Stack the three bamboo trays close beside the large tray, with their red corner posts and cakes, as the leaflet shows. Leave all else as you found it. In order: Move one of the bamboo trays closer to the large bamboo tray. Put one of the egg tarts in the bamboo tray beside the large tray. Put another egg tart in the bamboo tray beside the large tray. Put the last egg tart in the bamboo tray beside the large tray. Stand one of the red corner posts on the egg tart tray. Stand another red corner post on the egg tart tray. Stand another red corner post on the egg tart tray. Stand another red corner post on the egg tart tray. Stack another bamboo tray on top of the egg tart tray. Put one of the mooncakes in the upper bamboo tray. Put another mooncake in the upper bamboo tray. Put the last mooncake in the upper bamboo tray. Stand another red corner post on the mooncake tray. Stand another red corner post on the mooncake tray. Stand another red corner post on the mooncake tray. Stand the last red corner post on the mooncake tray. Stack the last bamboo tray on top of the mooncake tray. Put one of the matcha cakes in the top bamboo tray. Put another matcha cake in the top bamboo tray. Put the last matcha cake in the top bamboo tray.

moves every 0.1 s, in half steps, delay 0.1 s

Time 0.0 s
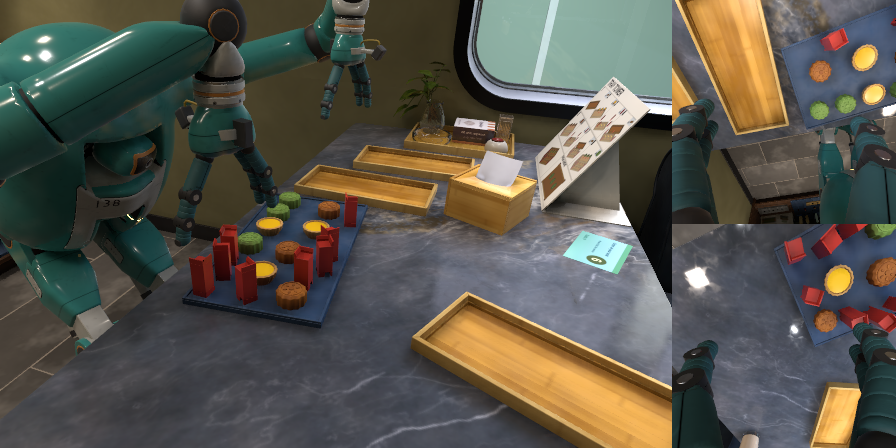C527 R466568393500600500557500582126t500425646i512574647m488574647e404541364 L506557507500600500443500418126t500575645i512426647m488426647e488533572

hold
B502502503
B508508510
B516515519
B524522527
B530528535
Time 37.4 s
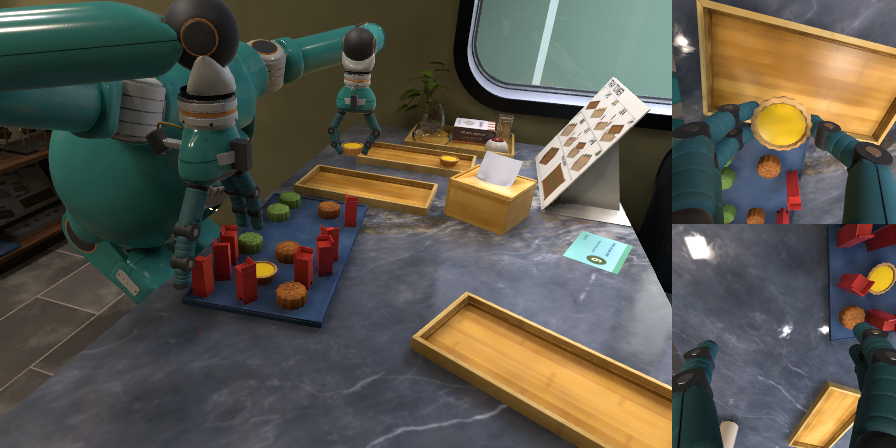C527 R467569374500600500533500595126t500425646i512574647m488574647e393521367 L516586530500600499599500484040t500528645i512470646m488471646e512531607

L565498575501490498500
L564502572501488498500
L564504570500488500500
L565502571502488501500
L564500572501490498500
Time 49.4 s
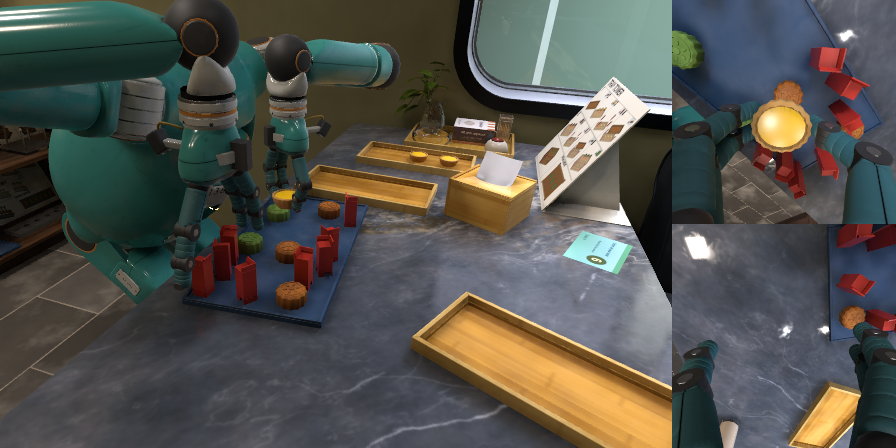C527 R467569374500600500533500595126t500425646i512574647m488574647e393520367 L483584448500600499559499419041t500528645i512471646m488470647e524536510

L538502589502480501500
L540500589502478501500
L541500588502478501500
L541500588503480499500
L541500588503480499500
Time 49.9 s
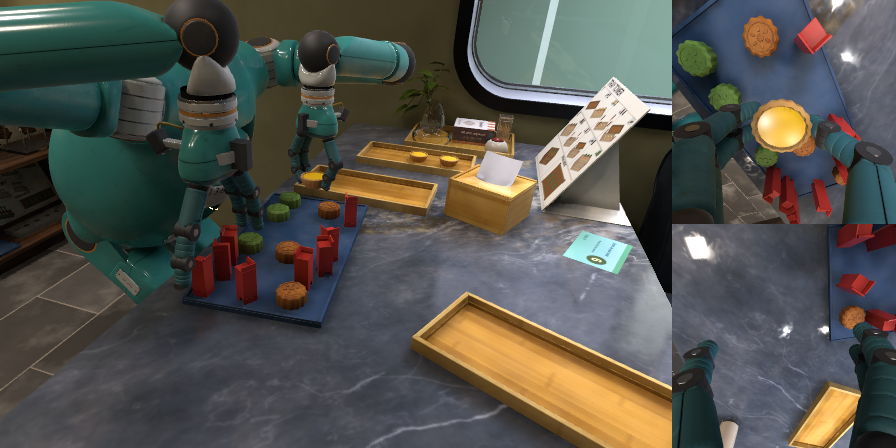C527 R467569374500600500533500595126t500425646i512574647m488574647e393520367 L494584472500600499574500433040t500528645i512471646m488470647e534538534

L541498588502480501500
L542500590500480500500
L542500590500480500500
L540500589502478501500
L539500587502478501500
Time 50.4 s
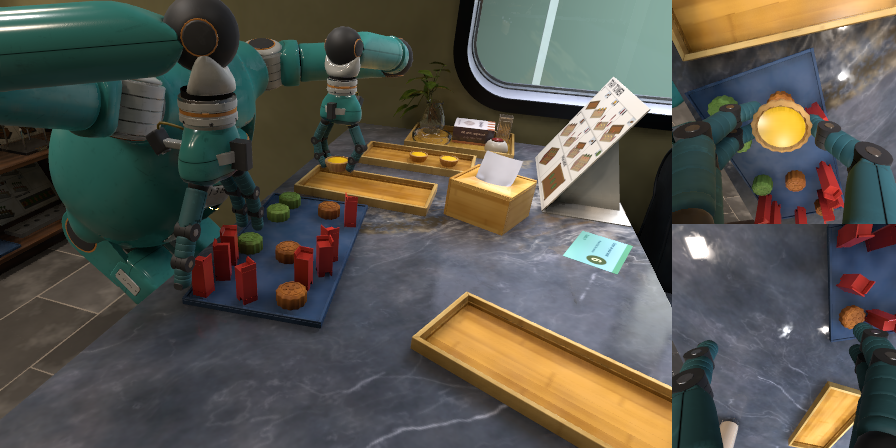C527 R467569374500600500533500595126t500425646i512574647m488574647e393520367 L505584496500600499586500448040t500528645i512471646m488471647e535538564

L538502589503480499500
L538502590503480499500e461482615
L538500590500480500500
L535498591500480500500
L533498590500480500500
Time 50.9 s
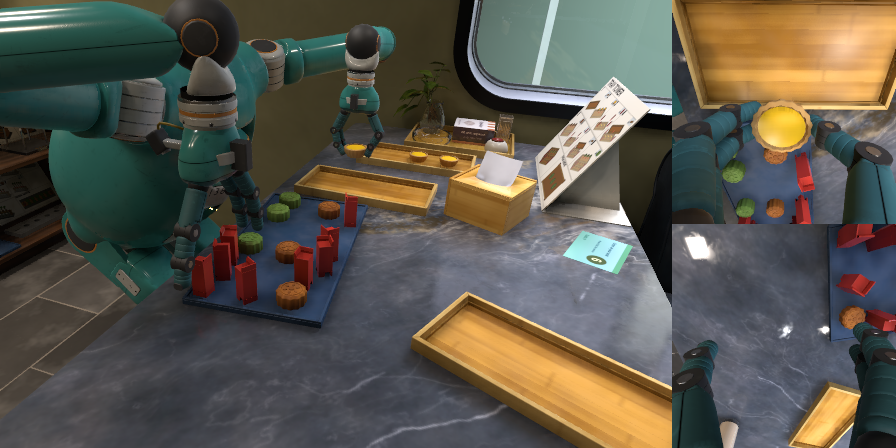C527 R467569374500600500533500595126t500425646i512574647m488574647e393521367 L515584521500600499594500466040t500528645i512471646m488471647e522534595

L532498592502480501500
L531500594502478501500
L532500592501478498500
L533500590501480498500
L531498589500480500500
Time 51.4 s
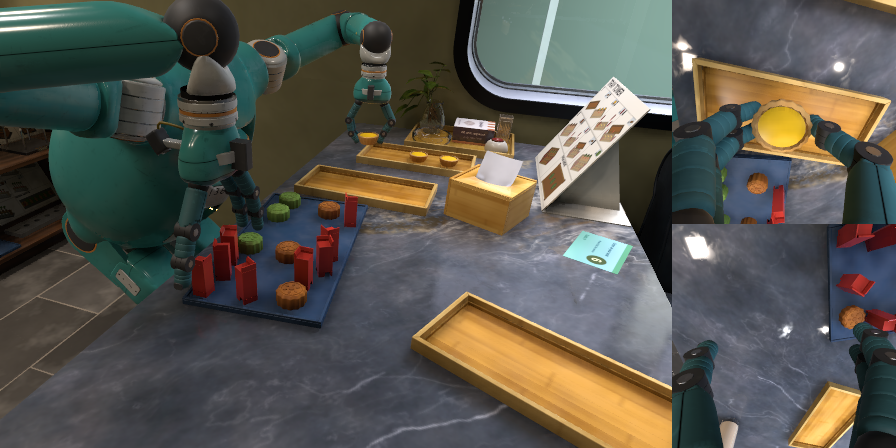C527 R467569374500600500533500595126t500425646i512574647m488574647e393521367 L524584546500600499599500485040t500528645i512471646m488471647e499525617

L530498591502478501500
L532500592502480501500e428470524
L534500593500480500500
L537500592501478498500
L537500592501478498500
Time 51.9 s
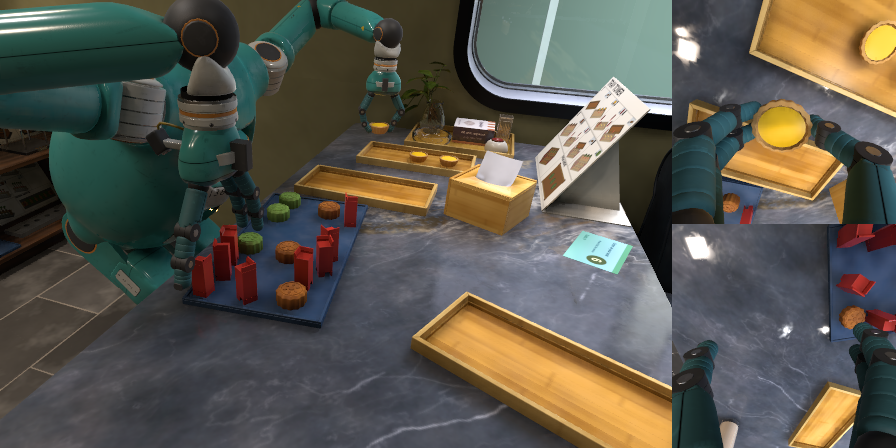C527 R467569374500600500533500595126t500425646i512574647m488574647e394521367 L533584571500600499600500505040t500528645i512471646m488471647e479516622

L534500589501480498500e470490507
L532510588500480500500
L530526582502482501500
L519556556503488499500
L507580526501494498500
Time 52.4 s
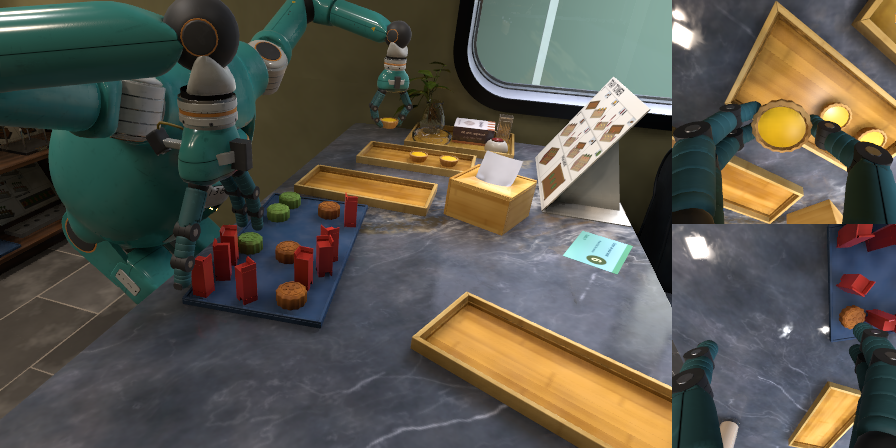C527 R467569374500600500533500595126t500425646i512574647m488574647e393521367 L541590593500600500598500521040t500528645i512471646m488471647e475514623

L501586507
L501578503
L500562500
L501542498
L499520497
